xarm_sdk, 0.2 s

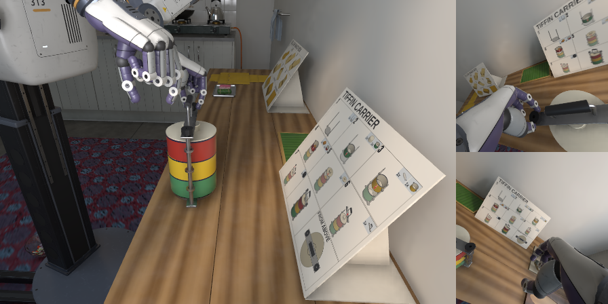R 579 -221 333, 0 0 -100, 96 30 0, 25, tips 15 19 124, 15 75 125, 6 44 74, -10 40 66, -21 39 60. L 476 70 216, 0 -1 -100, -65 -76 0, 4, tips 3 -32 125, 28 -58 126, 7 -45 70, -10 -42 61, -21 -41 56. Base. Camera 867 -586 473, -35 81 -47, 91 41 1
right.set_servo_cartesian([579.3, -221.4, 332.5, -180.0, 0.1, 107.2])
right.set_gripper_position(223)
right.move_thumb(14.6, 18.8, 124.2)
right.move_index(15.3, 74.5, 124.9)
right.move_middle(6.1, 43.5, 74.1)
right.move_ring(-9.9, 40.2, 65.9)
right.move_little(-21.4, 39.0, 59.6)
left.set_servo_cartesian([476.4, 70.0, 215.9, 179.8, -0.2, -40.4])
left.set_gripper_position(33)
left.move_thumb(2.7, -32.5, 124.7)
left.move_index(27.9, -57.8, 126.0)
left.move_middle(7.1, -44.5, 70.0)
left.move_ring(-10.1, -41.7, 61.4)
left.move_little(-21.4, -40.7, 55.5)
base.move(0.0, 0.0, 0.0)

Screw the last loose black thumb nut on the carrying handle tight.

right.set_servo_cartesian([579.5, -221.2, 332.5, -180.0, 0.1, 107.2])
right.set_gripper_position(222)
right.move_thumb(14.4, 18.9, 124.2)
right.move_index(16.1, 75.0, 124.9)
right.move_middle(6.5, 43.7, 74.1)
right.move_ring(-9.9, 40.4, 65.4)
right.move_little(-20.7, 38.8, 59.7)
left.set_servo_cartesian([476.6, 70.3, 215.1, 179.8, -0.2, -40.5])
left.set_gripper_position(40)
left.move_thumb(-1.3, -31.2, 124.7)
left.move_index(31.5, -58.5, 126.1)
left.move_middle(7.0, -44.5, 69.3)
left.move_ring(-10.2, -41.7, 61.0)
left.move_little(-21.0, -40.7, 55.7)
